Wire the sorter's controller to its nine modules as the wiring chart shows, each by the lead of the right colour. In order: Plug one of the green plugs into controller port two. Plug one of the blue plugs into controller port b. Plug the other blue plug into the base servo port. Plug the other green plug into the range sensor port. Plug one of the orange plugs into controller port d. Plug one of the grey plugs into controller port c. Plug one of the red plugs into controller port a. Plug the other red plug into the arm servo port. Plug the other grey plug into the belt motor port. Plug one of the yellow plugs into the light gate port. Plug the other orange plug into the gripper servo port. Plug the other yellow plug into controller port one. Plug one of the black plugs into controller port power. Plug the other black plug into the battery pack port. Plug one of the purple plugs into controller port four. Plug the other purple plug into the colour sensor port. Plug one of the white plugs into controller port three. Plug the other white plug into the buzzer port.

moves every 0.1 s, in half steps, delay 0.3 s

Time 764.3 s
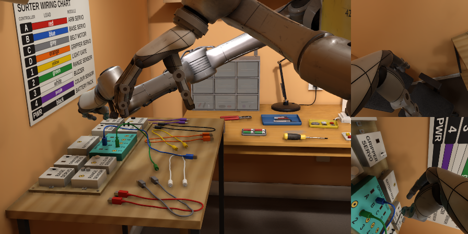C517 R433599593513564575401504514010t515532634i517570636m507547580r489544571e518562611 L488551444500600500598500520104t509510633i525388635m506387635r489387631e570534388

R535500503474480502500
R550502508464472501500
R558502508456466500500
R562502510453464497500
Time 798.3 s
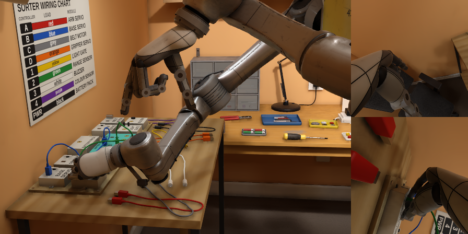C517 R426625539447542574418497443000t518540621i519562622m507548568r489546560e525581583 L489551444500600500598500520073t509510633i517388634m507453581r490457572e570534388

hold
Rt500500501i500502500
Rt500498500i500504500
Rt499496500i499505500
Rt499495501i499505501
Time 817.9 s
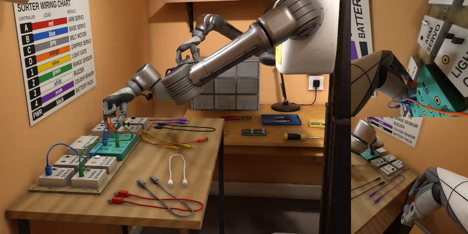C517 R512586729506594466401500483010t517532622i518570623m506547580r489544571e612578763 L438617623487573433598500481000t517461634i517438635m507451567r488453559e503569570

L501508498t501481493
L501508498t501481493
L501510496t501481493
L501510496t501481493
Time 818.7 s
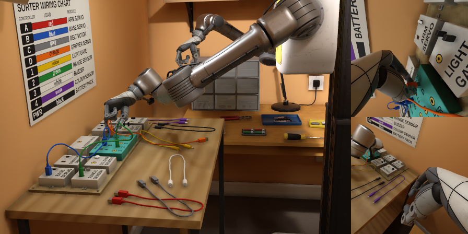C517 R512586728506594466401500483010t517532622i518570623m506547580r489544571e612577763 L438620622484572432598503480000t517461634i517438635m507451567r488453560e504571570

L501516492t504463481i508535480
Lt504460478i507539476
Lt505460478i508539476
Lt504460478
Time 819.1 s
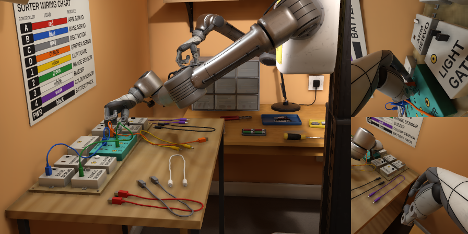C517 R512586729506594466401500483010t517532622i518570623m506547580r489544571e611578763 L438623622484572432598503479000t517460633i518438635m507451568r488453560e505572570

Lt504461479
Lt504461479
Lt504461479
Lt504461479
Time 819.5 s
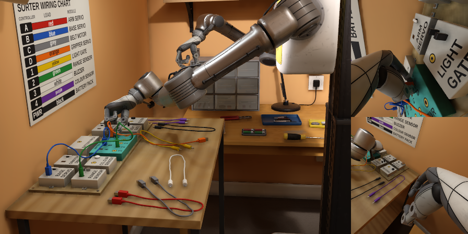C517 R512586729506594466401500483010t517532622i518570623m506547580r489544571e611578763 L438623622484572432598503479000t517459633i517438634m507451568r488453560e505573570

Lt502473488i505527487
L501502496t500493498i501507498
L501498498t500500499i499500500
L501492498t500500499i499500500
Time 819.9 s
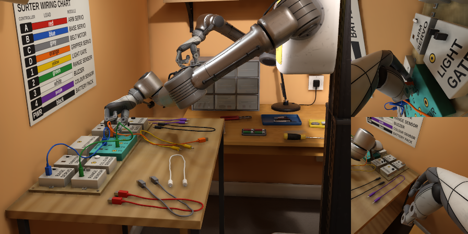C517 R512586728506594466401500483010t517532622i518570623m506547580r489544571e611578763 L438623622484572432598503479000t517459633i517438634m507451568r488453560e505573570

L499486497t500500499i500500499e493488502
L501480498i500500499
L501482498t500500499i500499499
L503490499t500499500i500499500
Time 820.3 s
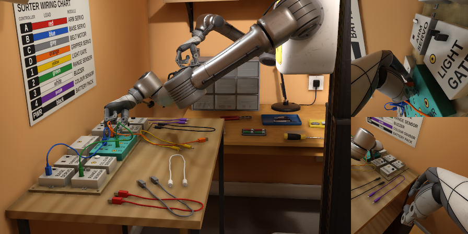C517 R511586728506594466401500483010t517532622i518570623m506547580r489544571e611578763 L438623622484572432598502479002t517462633i517436635m507451568r488453560e505572570

Lt500502501i500496501m500501503r500501503
Lt500498500i500502500m500502512r501504511
Lt500491497i501510497m500501508r501503507
Lt500500501i500500501m499500508r501502507
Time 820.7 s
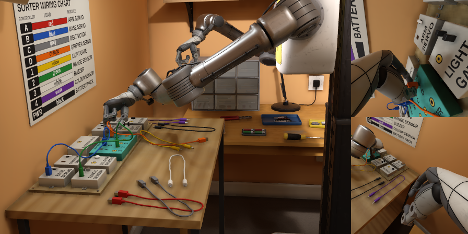C517 R512586728506594466401500483010t517532622i518570623m506547580r489544571e612577763 L438620622484572432598503479003t516463633i517435634m507451568r488453560e504571570

Li500499501r500500503
Lt501484495i503515495m500500501r500500501
Lt504466484i506534483m500500497r500500497
Lt506458477i508540476
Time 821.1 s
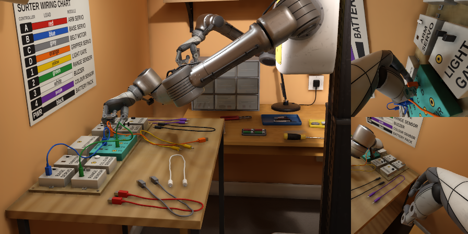C517 R512586728506594466401500483010t517532622i518570623m506547580r489544571e612577763 L438620622484572432598503479001t517462633i517436635m507453577r489456569e504571570

L501502496t505460478m500500497r500500497
L502506494t505461478m500500497r500500497
L502514494t505461478m500500497r500500497
L500520494t505461478m500500497r500500497
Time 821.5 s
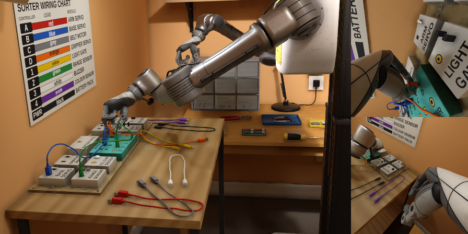C517 R512586728506594466401500483010t517532622i518570623m506547580r489544571e612577763 L438620622484572432598503479000t517460633i518437635m507453577r489457568e504571570

L500522494t505462478m500500497r500499497
L501522492t505461478m500500497r500499497
Lt505461478m500500497
Lt505461478m500500497r500499498
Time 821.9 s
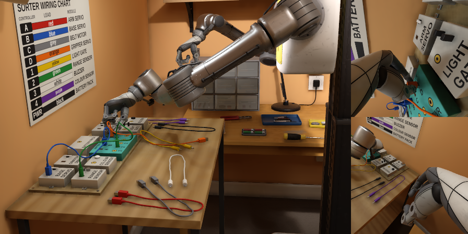C517 R512585729506594466401500483010t517532622i518570623m506547580r489544571e611577763 L438621622483572432598503479000t517459633i517437635m507453574r489457565e504571570

Lt505461478m500499497
Lt505461478r499498499
Lt503473488i505527487r500499500
Lt500493498i501507498m500501501r500501500
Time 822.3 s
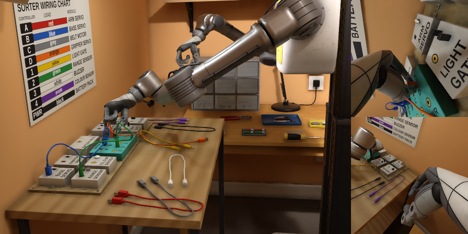C517 R512586729506594466401500483010t517532622i518570623m506547580r489544571e611578763 L438622622483572432598503479000t517459633i517437634m507453570r489456562e504572570

Lt500501500i500499500
hold
L500506494i500499500
Lt500499500
Lt500502500i500496500
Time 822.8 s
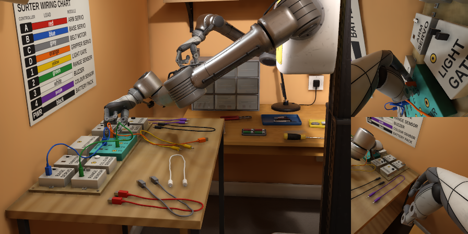C517 R512586729506594466401500483010t517532622i518570623m506547580r489544571e611578763 L438623622484572432598503479001t517462634i517436635m507453569r489455561e504572570

hold
Lt500503499
Li500501500
L503498499
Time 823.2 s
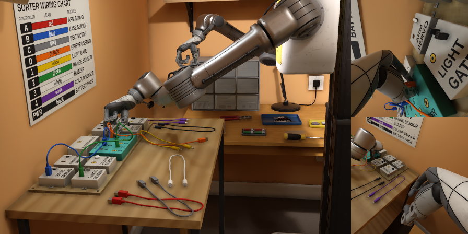C517 R512586729506594466401500483010t517532622i518570623m506547580r489544571e611578763 L438623622484572432598503479003t516463633i517433635m507453569r489455561e504572570

L505480510t499503501i499499500m500500511r500501511
L508454520504498499500t500495500i500505499m500500509r500501509
L508422520516492497500t500488498i501511497m500499503r500500503
L512408502528488497500t499503501i499497501m500500503r500500503e484474478
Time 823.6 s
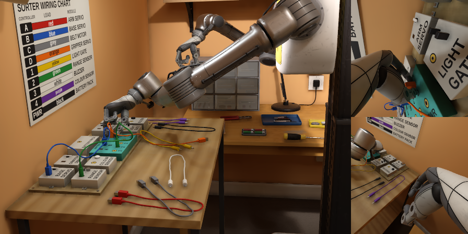C517 R512586728506594466401500483010t517532622i518570623m506547580r489544571e611578763 L438623622484572432598503479006t516465632i517433635m507453569r489455561e504572570

L522420459535484495500i499494502m500500502e493486432
L532444416538482493500i499492502
L536470390537482495500m500500501
L538486384537482497500
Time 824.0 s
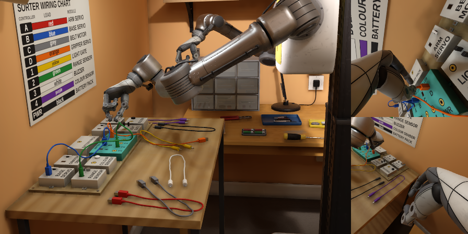C517 R512586729506594466401500483010t517532622i518570623m506547580r489544571e612577763 L440610626488579440599503484000t517459632i518439633m507453576r489456568e502568569

L540496385539482498500
L540498385539480498500e568526375
L540500383538480500500e578520376
L541500381538482500500e590516380
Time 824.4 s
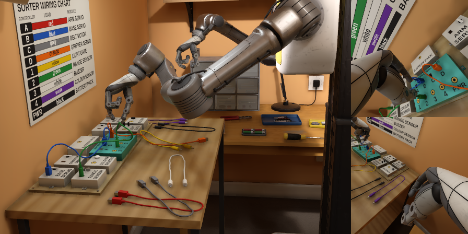C517 R512585728506594466401500483010t517532622i518570623m506547580r489544571e612578763 L448603605496594466600503498010t515468634i517431635m507453580r489457571e508572545

L540500383537482502500e600512385
L540500385539482504500e609506390
L542500385538482506500
L544500386538482506500
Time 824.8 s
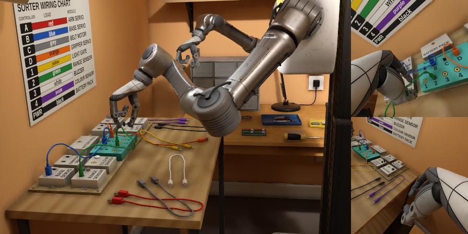C517 R512586728506594466401500483010t517532622i518570623m506547580r489544571e612578763 L456603583499600493599502511010t515468634i517431635m507453580r489457571e524577519

L544502386537482508500
L543506388537482510500
L543510388536482512500
L542520390536482512500
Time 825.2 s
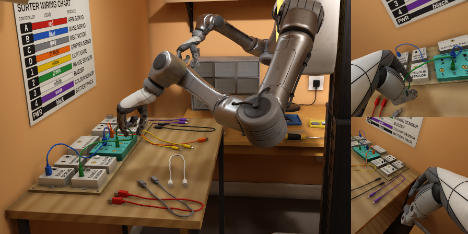C517 R512585728506594466401500483010t517532622i518570623m506547580r489544571e611578763 L463603563495598517597501523010t515468634i517431635m507453580r489457571e549577497

L542538396536482514500
L540554404536482514500
L535566419533482515500
L527570437529484514500
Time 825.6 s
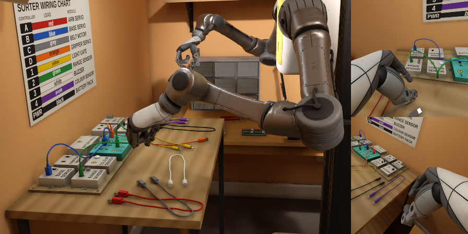C517 R512585728506594466401500483010t517532622i518570623m506547580r489544571e611578763 L472605539483589543593500536010t515468634i517431635m507453580r489457571e579576486

L521564454522486511500
L514548469516490509500
L509524486
L504508495
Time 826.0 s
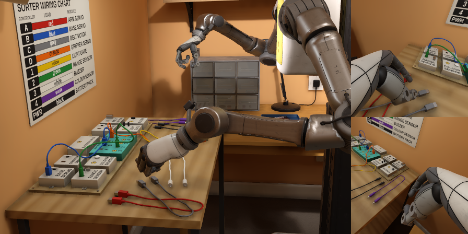C517 R512585728506594466401500483010t517532622i518570623m506547580r489544571e611578763 L477618524470575559589499546010t515468634i517431635m507453580r489457571e601581489

hold
hold
hold
hold
L501498503
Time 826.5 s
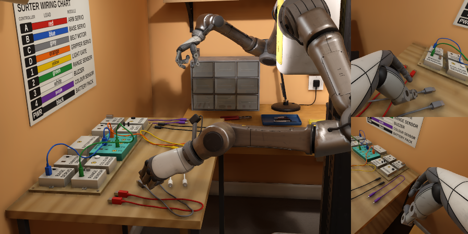C517 R511586728506594466401500483010t517532622i518570623m506547580r489544571e611578763 L478622521465571562587500549010t515468634i517431635m507453580r489457571e606584492

L501498504
hold
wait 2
L484506529500498500500
L469514555
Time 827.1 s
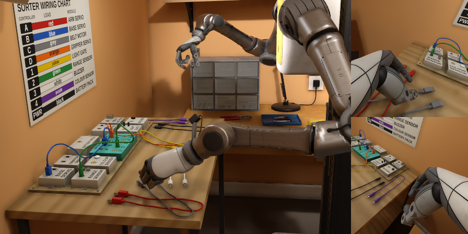C517 R512586728506594466401500483010t517532622i518570623m506547580r489544571e611578763 L478622522465571562587500549010t515468634i517431635m507453580r489457571e606585492

L464528564500498500500
L471538551
L484538530
L496530513
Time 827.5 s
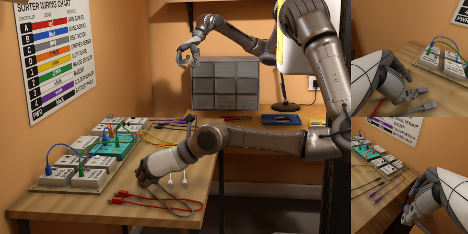C517 R512585728506594466401500483010t517532622i518570623m506547580r489544571e611578763 L475624527465571562587500550010t515468634i517431635m507453580r489457571e603590497

L501518503
hold
hold
hold
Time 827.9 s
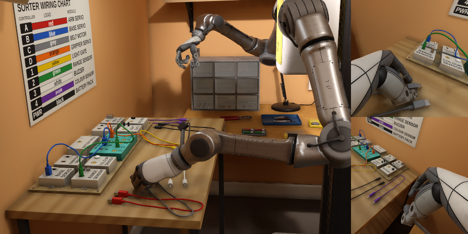C517 R511586728506594466401500483010t517532622i518570623m506547580r489544571e611578763 L471631534465571561587500550010t515468634i517431635m507453580r489457571e599598504

hold
Lt500499500i500501500
Lt501496500i500505500
hold
Lt501496500i501505500
Lt501496500i501505500
Li501505500
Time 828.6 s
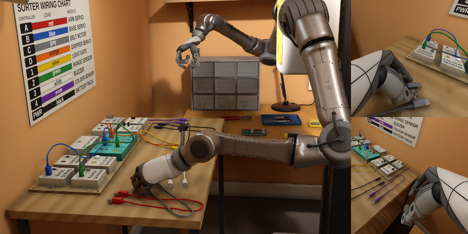C517 R512586728506594466401500483010t517532622i518570623m506547580r489544571e611578763 L471632534465571561587500550009t516468634i517432635m507453580r489457571e599598505

Lt500501500i500501500
Lt501484494i502516493m500500499r500500498
Lt504469486i506531484m500500496r500500497
Lt504465484i507532482r500500497
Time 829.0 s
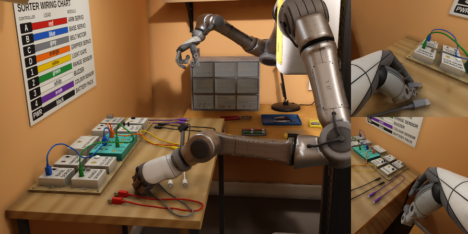C517 R512586728506594466401500483010t517532622i518570623m506547580r489544571e611578763 L471632534465571561587500550002t516464634i517437636m507453580r489457571e599598505

Lt503474490i505524489m500500497r500500497
L502490501t501481493i503518492m500500497r500500497
L502482501t501481493m500500497r500500497
L503470499t501481493m500500497r500500497e497488489
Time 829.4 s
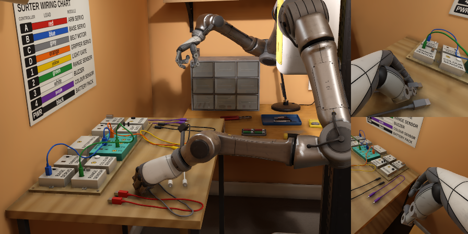C517 R512586728506594466401500483010t517532622i518570623m506547580r489544571e611578763 L471632534465571561587500550000t517462633i517440635m507453577r489457569e599598505

L503460499t501481493m500500497r500499497e497486484
L501458498t501481493m500500497r500499497e495486484
L500464500t501481493m500500497r500499497e494490485
L500478500t501481493m500500497r500499498e496494492
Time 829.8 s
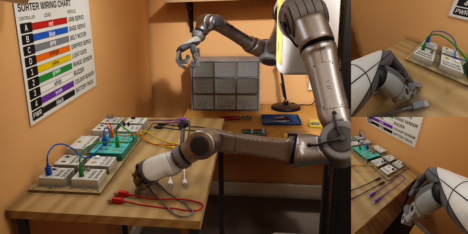C517 R512586728506594466401500483010t517532622i518570623m506547580r489544571e611578763 L471629534465571561587500550000t516462634i517439635m507453573r489457565e599597504

L502490501t501481493m500499497e499498497
Lt501481493r500498499
Lt501481493
Lt501481493
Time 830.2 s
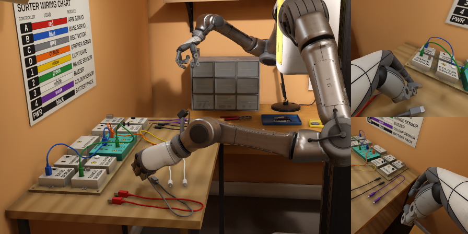C517 R512586728506594466401500483010t517532622i518570623m506547580r489544571e611578763 L471622534465571561587500550000t517462634i517439635m507453570r489455561e598595501

Lt501481493
Lt501481493
L501500498t501481493
Lt501481493
L503498499t501481493
Lt501481493
Lt501481493
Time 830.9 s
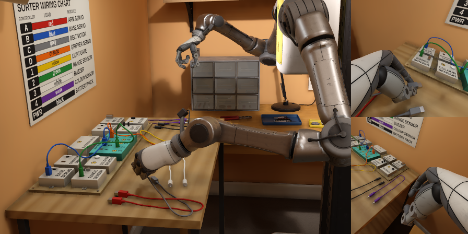C517 R512586728506594466401500483010t517532622i518570623m506547580r489544571e611578763 L471622534465571561587500550001t517462634i517439635m507452568r489453560e598595501

L499486504494502498500t501481493
L494462513485508493500t501481493
L488436525473514487500t501479492i504521491
L481418540463518484500t502475490i505525488
L473416556458522482500t502471487i506529485e375432451
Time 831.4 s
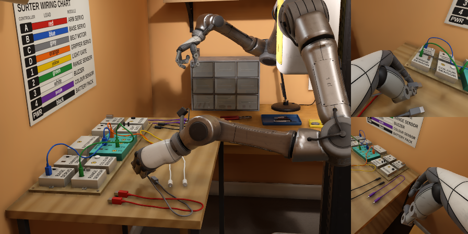C517 R512585728506594466401500483010t517532622i518570623m506547580r489544571e611578763 L471621535466573560587500549001t517462634i517439635m507452568r489453560e598595501

L468426574456522481500t503467484i506533482e354434471
L462446584453522483500t504463481i508536479
L458466596452522486500t505460478i509539475
L457484600453522489500t504460478
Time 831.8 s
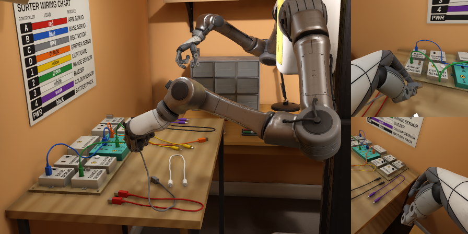C517 R512586728506594466401500483010t517532622i518570623m506547580r489544571e611578763 L466606543482589542593502537000t517462633i517439635m507452568r489453560e580585492

L458492602453522489500t505461479i509540475
L458494602453522491500t505459478i509541475
L460494605452522493500t505459477i509542474
L460496605453522497500t505459477
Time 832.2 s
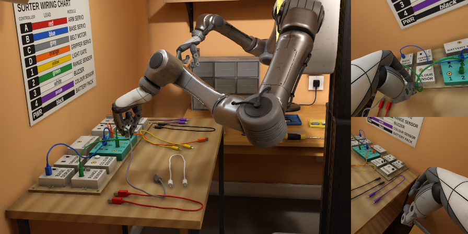C517 R511586728506594466401500483010t517532622i518570623m506547580r489544571e611577763 L458601561494599512597503522000t517461633i517439635m507452568r489453560e549577497

L461498605452522499500t505459478
L462500603452522499500t505462480i508540476
L463502601453522502500t505461479i509541475e422470616
L463510600454520504500t505459478i509543474e436470614
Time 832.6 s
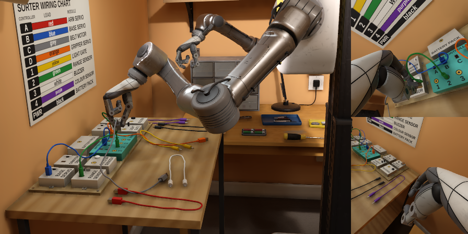C517 R511586728506594466401500483010t517532622i518570623m506547580r489544571e611577763 L449601581498597477600504506000t517460633i518438635m507452568r489453560e523574517

L465524596456520507500t505459478
L471542581464518507500t505459478
L481562557477512505500t506460478i510544473
L489568534486508504500t506460478
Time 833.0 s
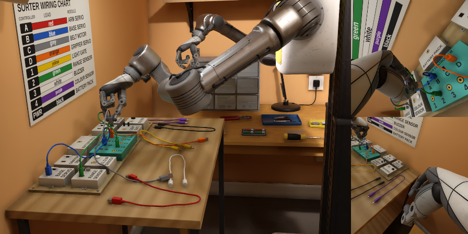C517 R512586728506594466401500483010t517532622i518570623m506547580r489544571e612577763 L441602601492584446599504490000t517460633i517438635m507452568r489453560e506569541

L495558515493506502500t505460478
L498540506497504501500t505460478
L502520501499502502500t505460478
Lt504466483i508540479r500500499
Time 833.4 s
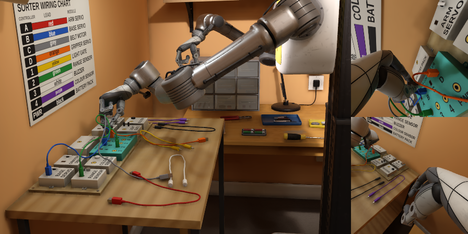C517 R512586729506594466401500483010t517532622i518570623m506547580r489544571e612577763 L437612612485573434598504483000t517459633i517437636m507452568r489453560e503570559

Lt503473488i507533485m500499498r499499498
Lt502481493i505525490
Lt502480493m500500499
Lt502479492m500500501r500500501
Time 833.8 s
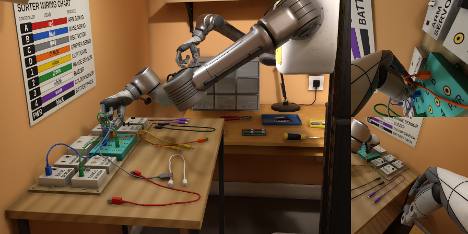C517 R512586729506594466401500483010t517532622i518570623m506547580r489544571e612578763 L436617613483572432598505481000t517459633i517437636m507452568r489453560e504572561

L502500494t502478492
Lt502478492
Lt502478492
L503498499t502478492r500501500
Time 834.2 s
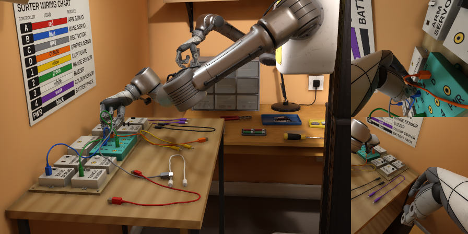C517 R512586728506594466401500483010t517532622i518570623m506547580r489544571e612578763 L436617613483572432598505481000t517461634i517438636m507451566r488453559e504572561

Lt502478492
Lt502478492
Lt502478492
Lt502478492
